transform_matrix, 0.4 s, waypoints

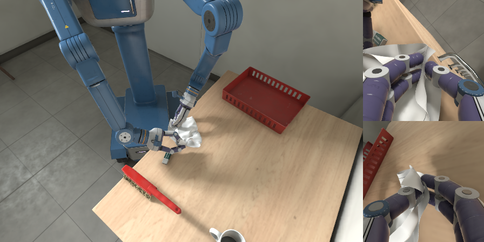R 551 196 48, 10 91 -41, 71 -35 -61, 0, tips 0 -8 146, 12 4 147, -12 4 146. L 422 188 33, 52 -54 -66, -84 -16 -53, 0, tips 0 9 147, 12 -8 148, -12 -6 148. Camera 997 153 799, -60 6 -80, 13 99 -2
right matrix: 0.695 0.712 0.100 0.551 0.230 -0.352 0.907 0.196 0.681 -0.608 -0.408 0.048; gripper: 0.000; thumb: 0.000 -0.008 0.146; index: 0.012 0.004 0.147; middle: -0.012 0.004 0.146
left matrix: -0.181 -0.835 0.520 0.422 -0.825 -0.158 -0.542 0.188 0.535 -0.527 -0.660 0.033; gripper: 0.000; thumb: 0.000 0.009 0.147; index: 0.012 -0.008 0.148; middle: -0.012 -0.006 0.148

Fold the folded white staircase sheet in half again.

right matrix: 0.647 0.756 0.102 0.551 0.249 -0.335 0.909 0.195 0.721 -0.562 -0.405 0.051; gripper: 0.001; thumb: 0.000 0.010 0.137; index: 0.012 -0.010 0.141; middle: -0.012 -0.007 0.141
left matrix: -0.178 -0.829 0.530 0.424 -0.826 -0.167 -0.538 0.188 0.534 -0.533 -0.656 0.033; thumb: 0.000 -0.006 0.140; index: 0.012 0.004 0.143; middle: -0.012 0.007 0.142
